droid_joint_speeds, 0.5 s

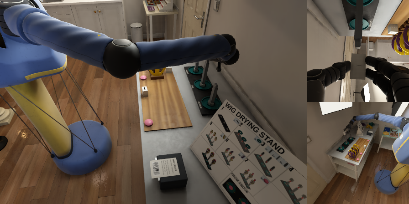R joints 83 56 -88 66 -40 51 -39, 983 -417 1072, 30 86 -42, -94 34 1, 26, tips 0 -24 176, 15 24 178, -15 24 178. Torso joints 739. Base. Camera 335 -1175 1556, 25 69 -68, 93 -36 -2

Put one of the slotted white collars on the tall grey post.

[-0.02, -0.01, 0.00, -0.01, 0.01, 0.00, -0.01, 0.92, 0.000, 0.000, 0.000, 0.000, 0.000, 0.000, 0.000, 0.000, 0.000, 0.000, 0.000, 0.000, 0.000]
